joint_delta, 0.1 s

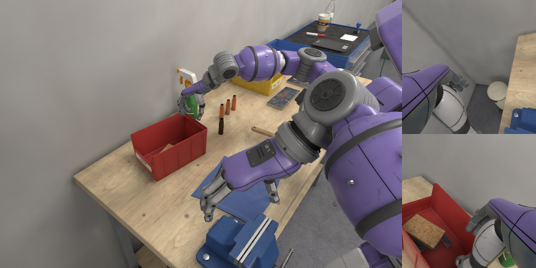R joints -22 97 52 96 -107 63 -128, 518 -488 166, 8 11 -99, 85 -53 1, 48, tips 15 16 124, 21 78 125, 4 79 125, -13 78 121. L joints 144 28 -81 108 85 -97 79, 465 22 327, 0 0 -100, -100 0 0, 96, tips 15 12 123, 21 -106 124, 4 -106 125, -13 -107 122. Torso joints 439. Camera 564 301 698, -8 -78 -62, -99 10 0

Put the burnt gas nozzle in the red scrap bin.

R548414511536470568426493t500501500i500499500m500499500r500500500
